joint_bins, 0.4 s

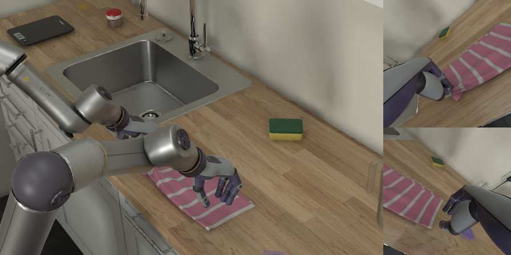R joints -16 15 115 -57 27 52, 535 -197 101, 0 0 -100, 100 7 0, 24, tips 16 31 137, 24 72 137, 6 72 138, -14 72 134. L joints -26 24 126 -86 33 100, 509 85 40, 0 0 -100, -100 -7 0, 0, tips 16 -43 138, 23 -55 138, 5 -52 137, -12 -53 134. Camera -16 -1074 1042, 40 71 -58, 85 -52 -4

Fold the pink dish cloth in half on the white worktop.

128 128 128 128 128 128 58 128 128 128 128 128 128 128 128 128 128 128 128 119 122 122 151 134 108 1 128 128 128 128 128 128 128 128 128 128 128 128
